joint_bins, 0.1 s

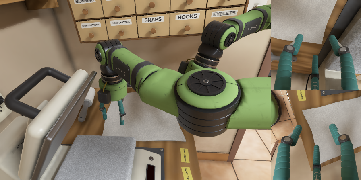R joints 93 -20 -93 63 -91 68 -77, 438 262 1003, 13 32 -94, 32 88 35, 65. L joints 82 46 -73 51 73 -93 93, 586 444 979, 5 9 -99, -100 1 -4, 62. Torso joints 755. Camera 191 610 1363, 69 -45 -56, -61 -79 -11

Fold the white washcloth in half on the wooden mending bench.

126 126 125 128 123 124 135 150 126 128 129 127 127 130 131 155 128
